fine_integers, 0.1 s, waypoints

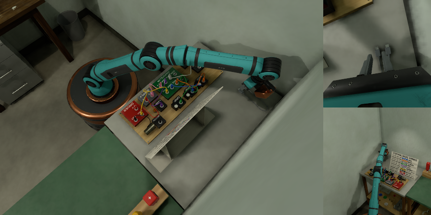R 789 657 53, -26 -3 -96, -9 100 0, 27. Camera 1059 23 1019, -39 18 -90, 55 84 -7
78928,65674,5283,1295,-28734,194,2697

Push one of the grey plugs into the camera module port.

78918,65668,4470,1297,-28743,187,2697
